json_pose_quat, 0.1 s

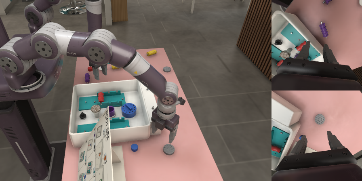R 566 -347 914, 0 0 -100, 71 -71 0, 70. L 318 81 919, 0 0 -100, 74 67 0, 46. Base. Camera 383 -887 1637, 10 75 -66, 99 -13 0
{"right": {"position": [0.566, -0.347, 0.914], "rotation": [0.001, -0.924, -0.383, 0.000], "gripper": 0.070}, "left": {"position": [0.318, 0.081, 0.919], "rotation": [0.000, -0.406, -0.914, -0.002], "gripper": 0.046}, "base": [0.000, 0.000, 0.000]}

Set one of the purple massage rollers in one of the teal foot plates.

{"right": {"rotation": [0.000, -0.924, -0.383, -0.001]}, "left": {"position": [0.318, 0.096, 0.917], "rotation": [0.001, -0.350, -0.937, -0.002]}}
